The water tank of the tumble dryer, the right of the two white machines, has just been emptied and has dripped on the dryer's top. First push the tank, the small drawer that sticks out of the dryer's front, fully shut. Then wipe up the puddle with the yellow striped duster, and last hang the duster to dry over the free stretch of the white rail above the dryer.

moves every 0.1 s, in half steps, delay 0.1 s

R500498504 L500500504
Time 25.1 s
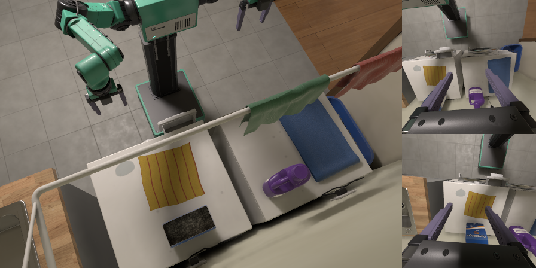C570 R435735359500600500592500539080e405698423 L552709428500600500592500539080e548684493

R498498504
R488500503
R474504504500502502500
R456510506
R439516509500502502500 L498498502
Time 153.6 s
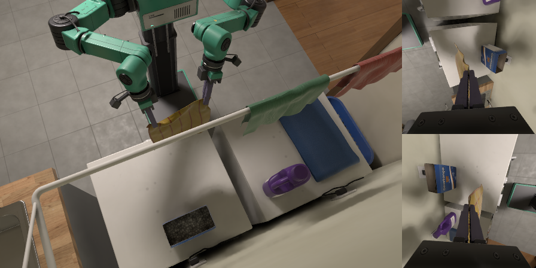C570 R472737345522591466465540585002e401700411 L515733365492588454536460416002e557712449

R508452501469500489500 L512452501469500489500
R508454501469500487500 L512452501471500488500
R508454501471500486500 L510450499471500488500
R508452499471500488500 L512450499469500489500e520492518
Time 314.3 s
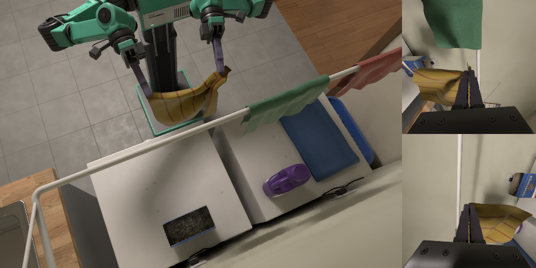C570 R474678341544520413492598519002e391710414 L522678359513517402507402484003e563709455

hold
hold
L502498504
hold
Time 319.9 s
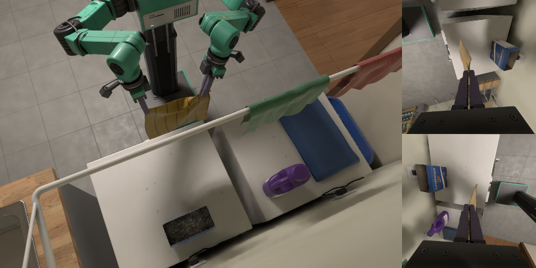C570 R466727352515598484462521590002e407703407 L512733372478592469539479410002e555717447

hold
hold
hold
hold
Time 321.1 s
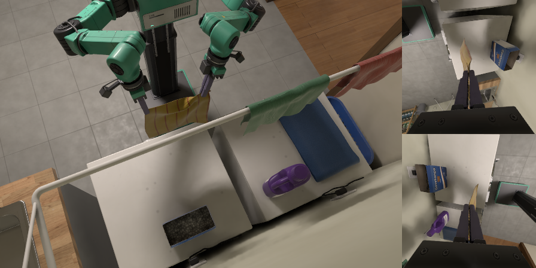C570 R466727352515598484462521590002e407703406 L512733372478592469539479410002e555717447

hold
hold
hold
hold
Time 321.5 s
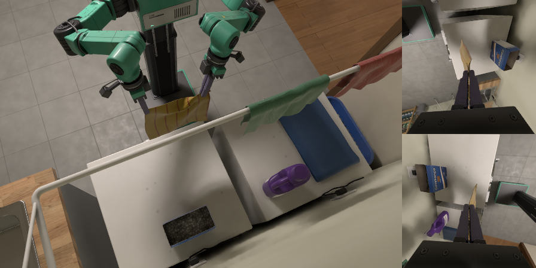C570 R466727352515598484462521590002e407703406 L512733372478592469539479410002e555717447

R504482500492500497500 L504486500492500497500
R508466495481500492500 L508470495481500492500
R510456495475500488500 L512460497475500488500
R510452495471500488500 L512456497473500486500
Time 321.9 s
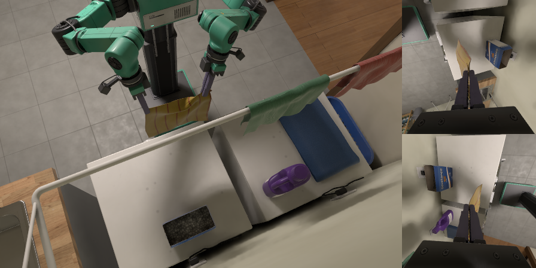C570 R467721351520594473463533587002e405703408 L514728370483589459537467413002e557716449

R510450495471500488500 L512454495471500486500
R511452493471500488500 L513454493471498486500
R513452489471500486500 L513456491471498486500e515490513
R511452489469500487500 L513456489471500486500
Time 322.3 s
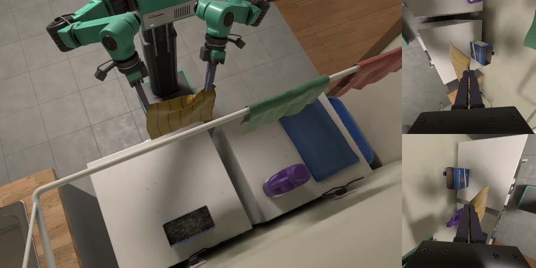C570 R469711348528584453468554577002e401703410 L516718368492580440533445423002e560714451

R511450491469500487500 L513456491471500488500
R509450493471500488500 L513454493471500488500
R509448493471500488500 L512452495471498486500
R511448493471500486500e487498509 L514450495471498486500
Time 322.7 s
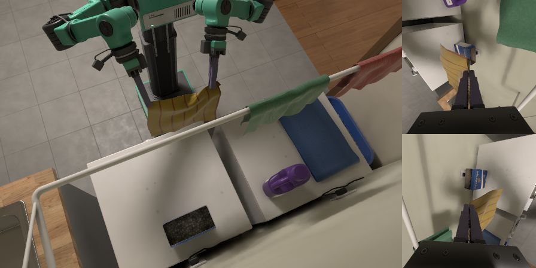C570 R471700346535568436474573563002e397704412 L519708366499565424527427437002e562713453

R513444493471500486500 L515446493469498487500
R513438491469500489500 L515444493469500487500
R513434491469500489500 L517438493471500486500
R515428493469500487500 L517432493471498486500
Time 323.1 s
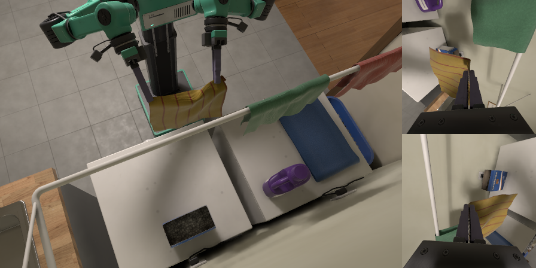C570 R474687343540549423481587545002e396704413 L522696364505547412519413455003e565712455

R518424495471500486500 L519426492471496488500
R518420495471500488500 L519420492471496486500
R518414495469502489500 L521414492471498486500
R520408494469502487500 L522410494469498487500
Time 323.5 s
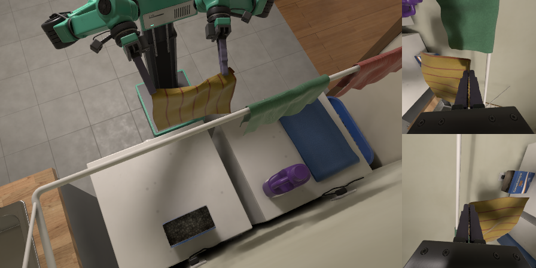C570 R477670341543527414490596525002e399702411 L526679361511526404510404475003e564709456

R522406494469500487500e523484492 L524408494469498489500
R520404494469500487500e524482494 L524406494469496489500
R520404494469502487500 L522406494469496487500
R520404496469502487500 L520406494469498487500e494482500
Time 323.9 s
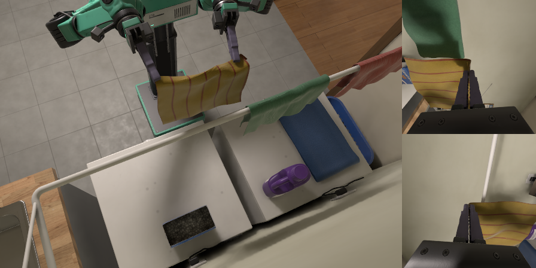C570 R482649339544503411499600503002e404699410 L531659359515503401501400497003e563705456

R520404494469500487500 L522406494469498489500e492482499
R520404494469500487500 L522404494469498489500e488484495
R520404494469502487500 L522406494469498489500e485486493
R518408497471502486500 L522408494469496489500
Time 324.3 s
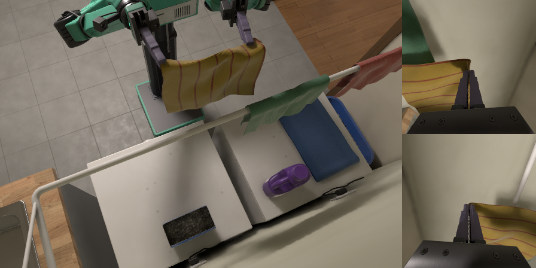C570 R487629337543479412508598481002e413695408 L535638357515480403492402519003e561701456

R516422499475500490500 L518424497475498490500
R510442499479500492500 L514442499481498492500
R504466502 L506468501488498495500
L500488504
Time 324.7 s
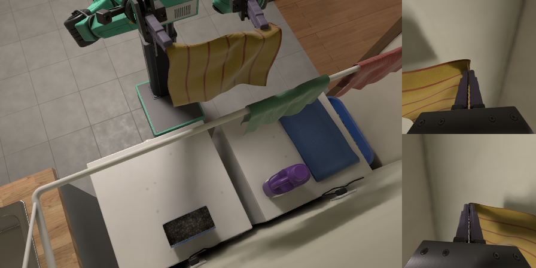C570 R490616336542465416514594468002e420692407 L538626355515466407486406532003e558699454

hold
hold
hold
hold
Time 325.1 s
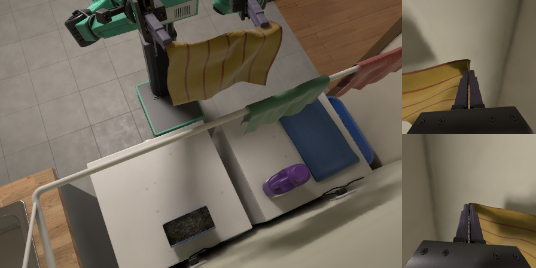C570 R489616336542465416514594468002e420692407 L538626355515465408486407533003e558699454

hold
hold
hold
R498498504
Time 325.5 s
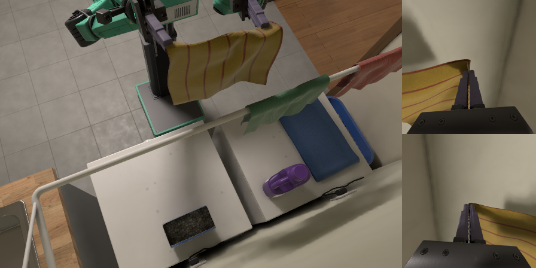C570 R489616336542465416514594468002e420692407 L538626355515465408486407533003e558699454

hold
hold
hold
hold
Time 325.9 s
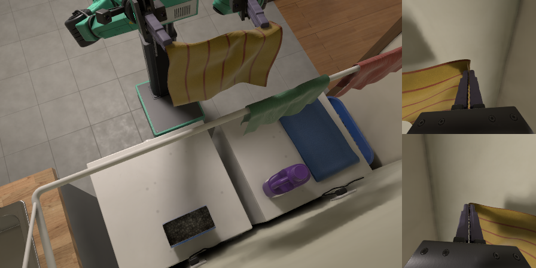C570 R489616336542465416514594468002e420692407 L538626355515465408486407533003e558699454

hold
hold
hold
hold
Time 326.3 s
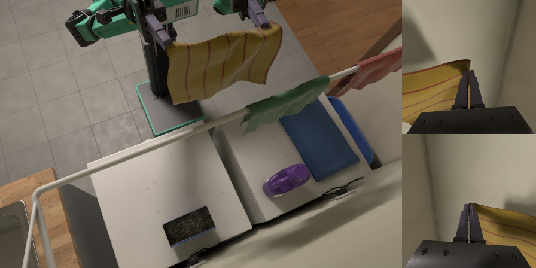C570 R489616336542465416514594468002e420692407 L538626355515465408486407533003e558699454

hold
hold
hold
hold
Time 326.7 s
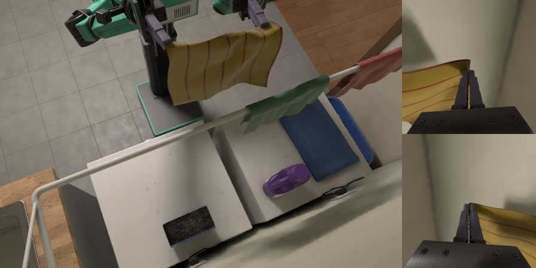C570 R489616336542465416514594468002e420692407 L538626355515465408486407533003e558699454

hold
hold
hold
hold
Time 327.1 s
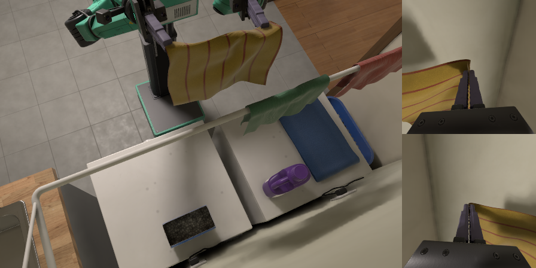C570 R489616336542465416514594468002e420692407 L538626355515465408486407533003e558699454

hold
R510482481494502497500 L512484481498500500500
R523466458488502495500 L524472456494498500500
R529468443485500493500 L531474439494498499500
R529478441488500495500 L533482437494498499500
